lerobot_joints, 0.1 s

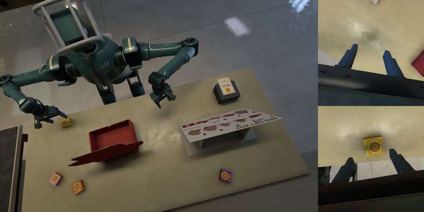R joints 114 94 -100 139 -81 98 -142, 274 -339 98, 3 1 -100, 13 -99 -1, 82. L joints 112 79 -92 130 -84 100 -104, 346 326 147, 15 7 -99, 42 -91 0, 60. Torso joints 299. Base. Camera 691 303 962, -38 -1 -93, 20 97 -10
{"right_j1.pos": 113.5, "right_j2.pos": 94.2, "right_j3.pos": -99.8, "right_j4.pos": 139.1, "right_j5.pos": -81.5, "right_j6.pos": 98.3, "right_j7.pos": -141.6, "right_grip.pos": 74, "left_j1.pos": 111.7, "left_j2.pos": 79.3, "left_j3.pos": -91.6, "left_j4.pos": 130.0, "left_j5.pos": -83.6, "left_j6.pos": 100.3, "left_j7.pos": -104.4, "left_grip.pos": 54, "t1.pos": 298.9, "forward.pos": 0.0, "left.pos": 0.0, "turn_left.pos": 0.0}

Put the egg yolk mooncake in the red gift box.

{"right_j1.pos": 110.5, "right_j2.pos": 95.3, "right_j3.pos": -101.8, "right_j4.pos": 139.8, "right_j5.pos": -85.3, "right_j6.pos": 95.9, "right_j7.pos": -142.5, "right_grip.pos": 74, "left_j1.pos": 111.7, "left_j2.pos": 79.3, "left_j3.pos": -91.6, "left_j4.pos": 130.1, "left_j5.pos": -83.7, "left_j6.pos": 100.4, "left_j7.pos": -104.3, "left_grip.pos": 54, "t1.pos": 298.9, "forward.pos": 0.0, "left.pos": 0.0, "turn_left.pos": 0.0}
